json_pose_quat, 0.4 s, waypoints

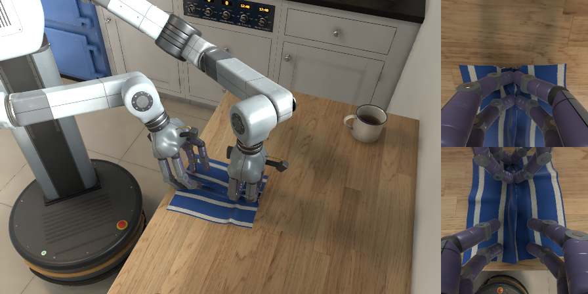R 588 383 942, 33 33 -88, 71 -70 0, 41, tips 22 -30 176, 22 30 176, -22 29 176, -22 -29 176. L 688 486 929, 0 0 -100, 72 -70 0, 0, tips 23 4 176, 22 -8 176, -22 -8 177, -22 8 176. Camera 1226 172 1757, -63 28 -73, 41 91 0
{"right": {"position": [0.588, 0.383, 0.942], "rotation": [0.093, -0.895, -0.376, -0.223], "gripper": 0.041, "thumb": [0.022, -0.030, 0.176], "index": [0.022, 0.030, 0.176], "middle": [-0.022, 0.029, 0.176], "ring": [-0.022, -0.029, 0.176]}, "left": {"position": [0.688, 0.486, 0.929], "rotation": [0.001, 0.921, 0.389, 0.000], "gripper": 0.000, "thumb": [0.023, 0.004, 0.176], "index": [0.022, -0.008, 0.176], "middle": [-0.022, -0.008, 0.177], "ring": [-0.022, 0.008, 0.176]}}

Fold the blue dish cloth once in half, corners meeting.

{"right": {"position": [0.592, 0.381, 0.941], "rotation": [0.093, -0.895, -0.377, -0.222], "gripper": 0.044, "thumb": [0.022, -0.031, 0.176], "index": [0.022, 0.032, 0.176], "middle": [-0.022, 0.031, 0.176], "ring": [-0.022, -0.031, 0.176]}, "left": {"position": [0.688, 0.486, 0.924], "rotation": [0.000, 0.921, 0.389, 0.000], "thumb": [0.022, -0.020, 0.162], "index": [0.022, 0.028, 0.154], "middle": [-0.022, 0.029, 0.154], "ring": [-0.022, -0.028, 0.154]}}
